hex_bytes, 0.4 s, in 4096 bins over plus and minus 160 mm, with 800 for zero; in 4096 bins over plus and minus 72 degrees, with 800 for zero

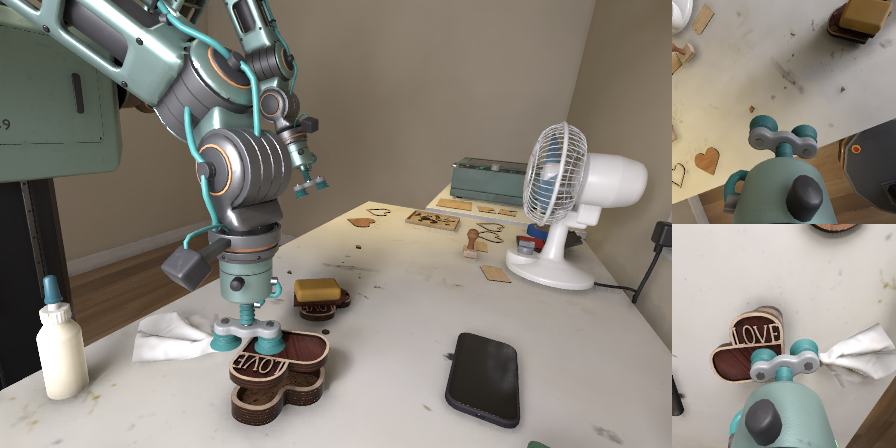R -78 238 327, 2 100 -1, -100 2 4, 0. L -38 149 730, 42 90 -14, -86 35 -38, 40. Camera 288, 2 28 96, 100 -7 0

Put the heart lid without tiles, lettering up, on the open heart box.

8077FC8EA7D27FE812FFF801800800800800800000
